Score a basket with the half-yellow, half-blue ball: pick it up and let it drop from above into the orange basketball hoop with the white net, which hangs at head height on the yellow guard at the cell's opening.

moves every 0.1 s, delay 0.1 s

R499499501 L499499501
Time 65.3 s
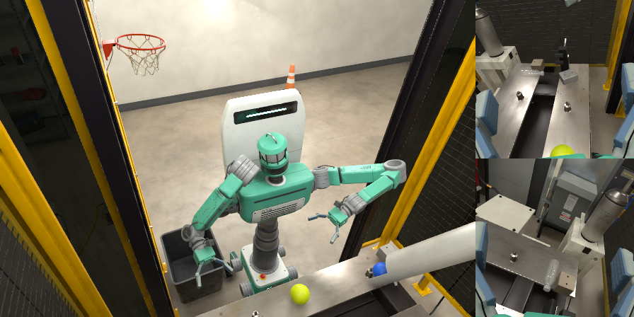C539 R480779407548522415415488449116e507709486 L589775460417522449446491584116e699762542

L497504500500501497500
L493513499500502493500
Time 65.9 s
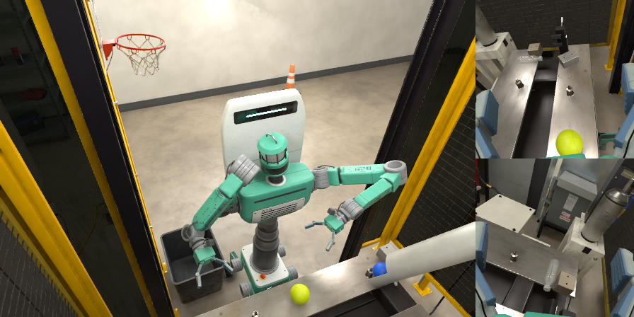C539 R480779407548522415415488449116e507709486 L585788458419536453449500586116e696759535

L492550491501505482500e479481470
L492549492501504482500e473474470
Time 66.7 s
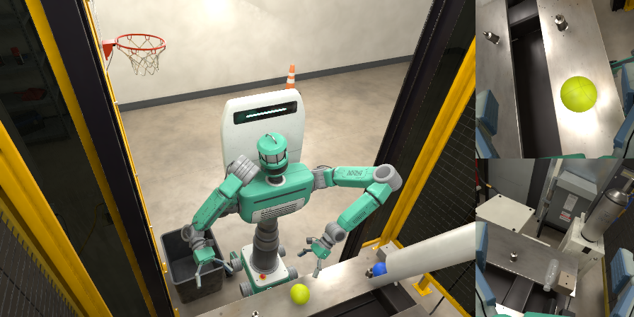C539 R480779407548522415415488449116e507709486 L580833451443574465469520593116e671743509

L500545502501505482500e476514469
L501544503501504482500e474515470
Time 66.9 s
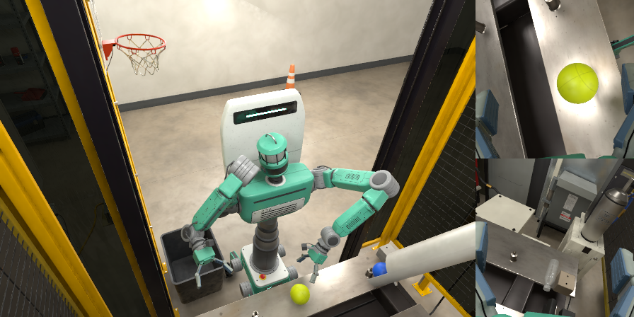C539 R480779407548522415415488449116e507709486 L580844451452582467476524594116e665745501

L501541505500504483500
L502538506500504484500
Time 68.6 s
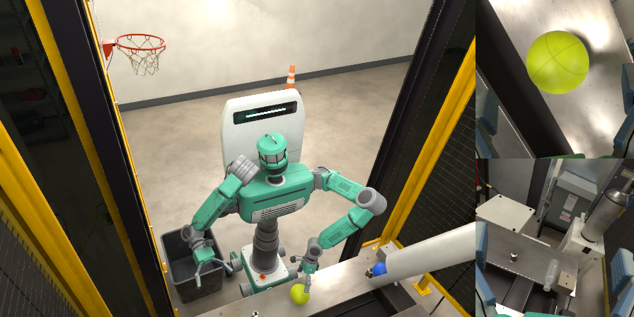C539 R479779407548522415415488449116e507709486 L582870454479594472494528596116e648756484

L497540490
L495537491
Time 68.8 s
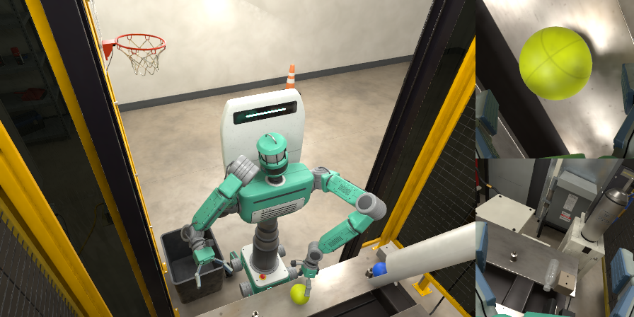C539 R480779407548522415415488449116e507709486 L582877452479594472494528596116e648763482

L494529492
L496520494
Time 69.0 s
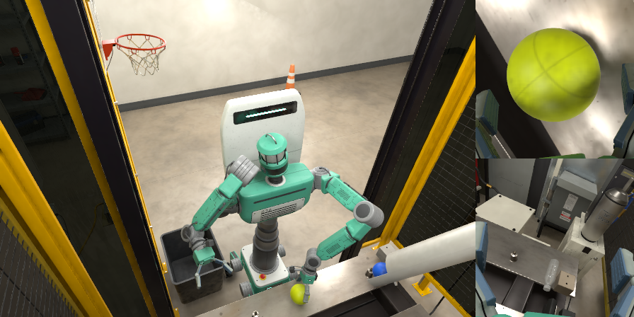C539 R480779407548522415415488449116e507709486 L581886449479594472494527596116e646771479

L497513497
L499506499
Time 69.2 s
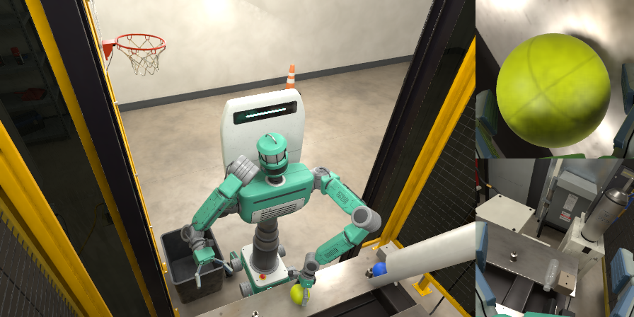C539 R480779407548522415415488449116e507709486 L580891448479594472494527596116e645776477

hold
hold
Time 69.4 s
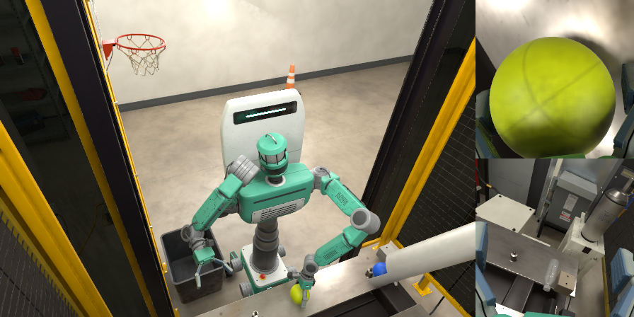C539 R480779407548522415415488449116e507709486 L580893447479594472494528596116e644778477

L500498501500500500460
L500498501500500500460
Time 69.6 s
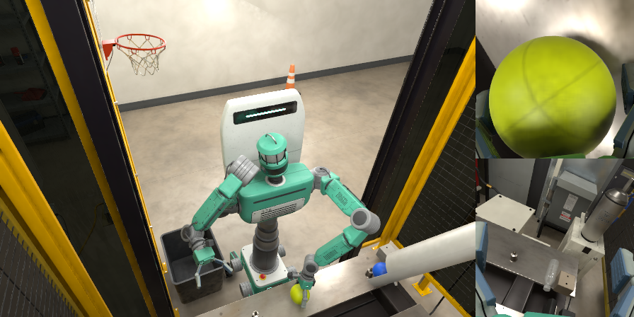C539 R480779407548522415415488449116e507709486 L580893447479594472494528596116e645778477

L500499501500500500460
L501499501
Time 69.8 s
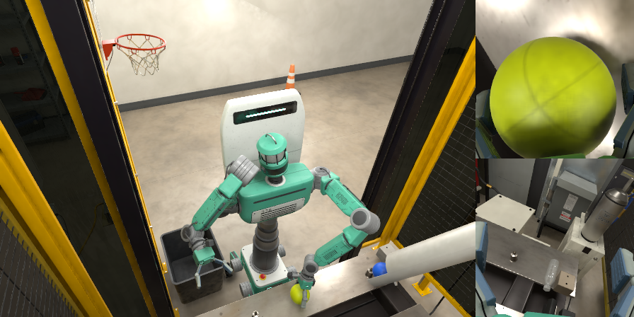C539 R480779407548522415415488449116e507709486 L579893447479594472494528596116e644778477

hold
L501499501500500500460
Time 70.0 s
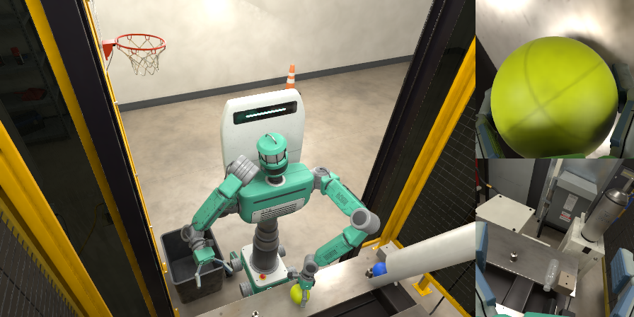C539 R480779407548522415415488449116e507709486 L580893447479594472494528596104e644778477

L500499501500500500490
L500499501500500500490
L500499501500500500490
hold
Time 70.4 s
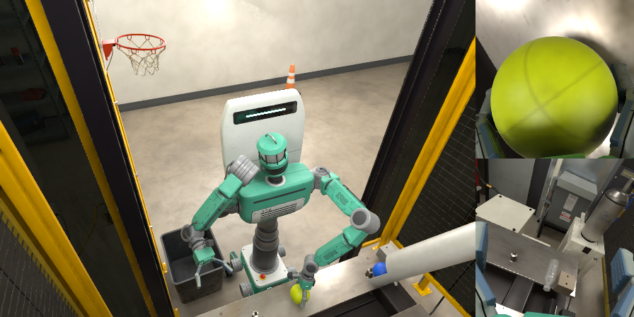C539 R480779407548522415415488449116e507709486 L580893447479594472494528596103e644778477

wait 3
R500497501 L501498501
R500494501e500496498 L501494501e502498500
R501489502e500491498 L500489501e502493500
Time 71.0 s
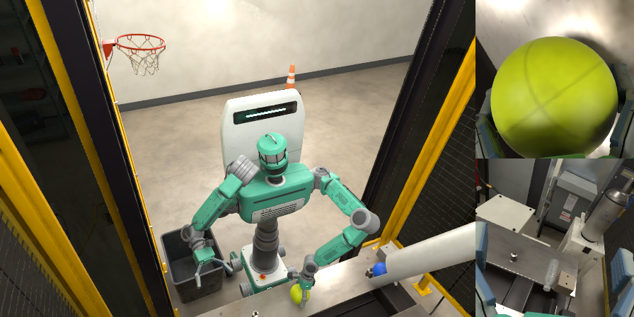C539 R479778407548522415415488449116e507708486 L580893447479594472494527596103e645778477

R501484502e500487497 L500485501e500488500
R501481502e501483497 L500482501e499483500
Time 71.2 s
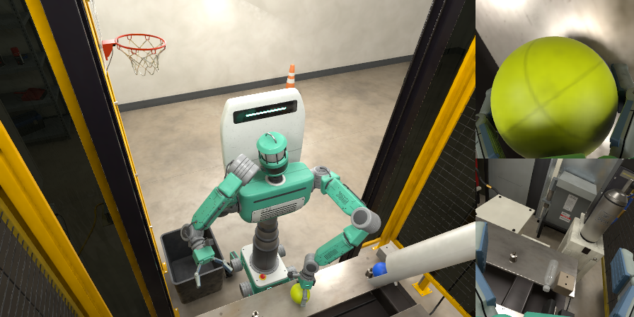C539 R480776407548522415415488449116e507705486 L580890447479594472494527596103e645775477

R501477502e501480498 L500477501e499479500
R501474502e501479500 L500473501e499475500
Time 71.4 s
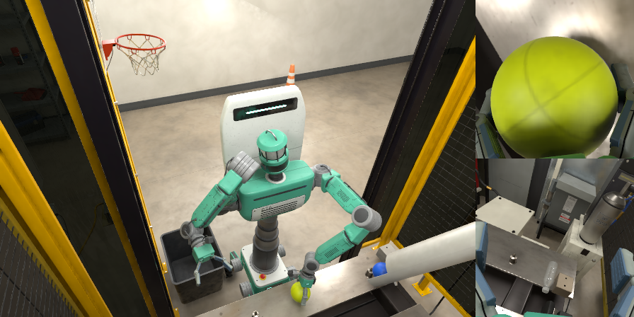C539 R480773407548522415415488449116e507703486 L580887447479594472494527596103e645773477

R500472502e501479502 L501472502e499473501
R500474501e501480501 L501475502e499476500
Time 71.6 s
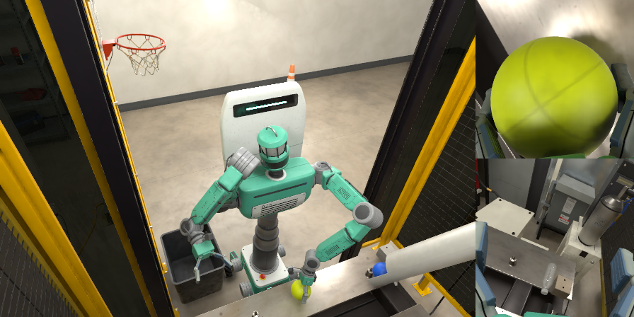C539 R480766407548522415415488449116e507696487 L580880447479594472494528596103e645764477

R501477501e500481498 L500478501e499480500
R501479501e500481497 L500479501e499481499
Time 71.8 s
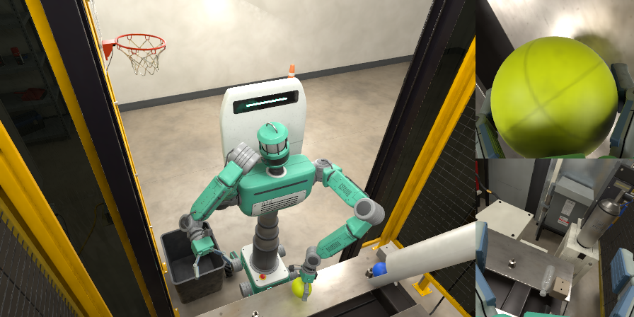C539 R479762407548522415415488449116e507693487 L580876447479594472494528596103e645761477

R501478502e500481498 L500478501e499479500
R501479502e500481498 L500479501e499480500
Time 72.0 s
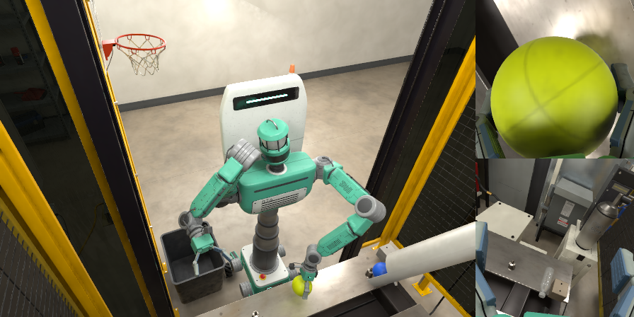C539 R480757407548522415415488449116e507689487 L580872447479594472494527596103e645757477

R500478502e500481498 L500479501e499480500
R500478502e500481497 L501479502e499480500
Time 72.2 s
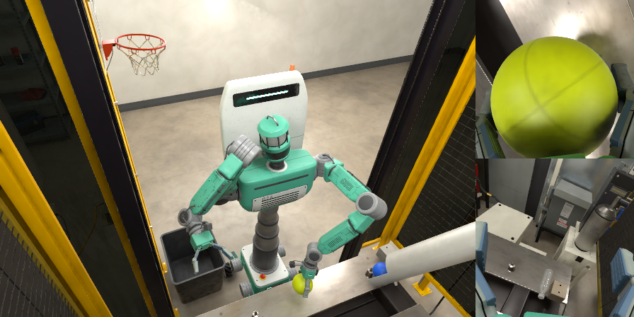C539 R480752407548522415415488449116e507682487 L579866447479594472494528596103e645750477

R501477501e501480498 L501478502e499479500
R501478502e500480497 L501479501e499480500
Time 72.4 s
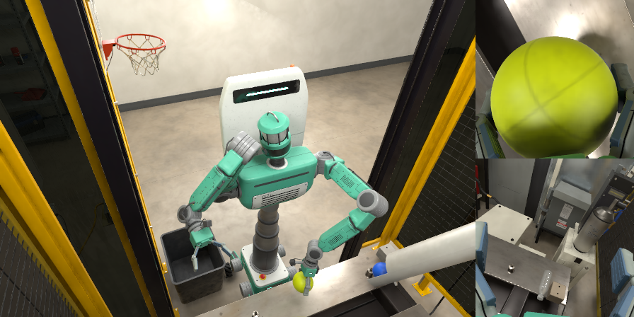C539 R479748407548522415415488449116e507680487 L580863447479594472494527596103e645748477

R501478502e500480497 L501478501e499480500
R501477502e500480498 L500477501e499479500
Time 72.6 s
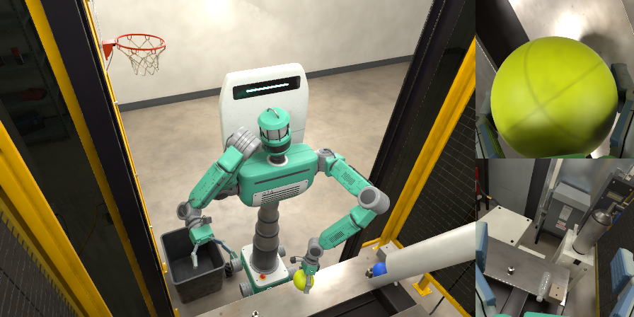C539 R480744407548522415415488449116e507675487 L580858447479594472494528596103e645743477

R501477501e500480498 L500477501e499479500
R500477502e500480498 L500478502e499479500
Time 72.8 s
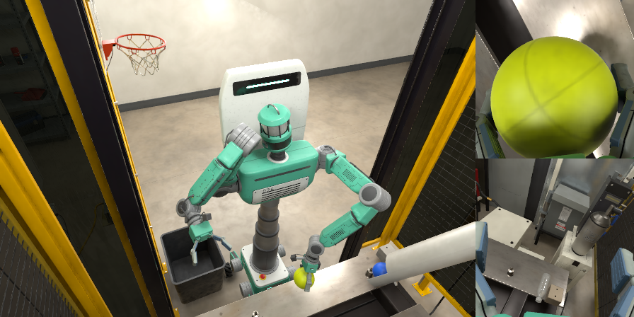C539 R480738407548522415415488449116e507668487 L580852447479594472494527596103e645736477

R500478502e500481497 L501478502e499479500
R501478502e500481497 L501479501e499480500
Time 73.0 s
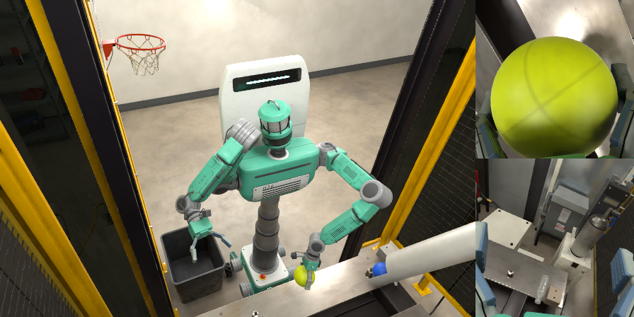C539 R480734407548522415415488449116e507666487 L580849447479594472494527596103e645734477

R501478502e500480497 L500479501e499480500
R501478502e500480497 L500479501e499480500
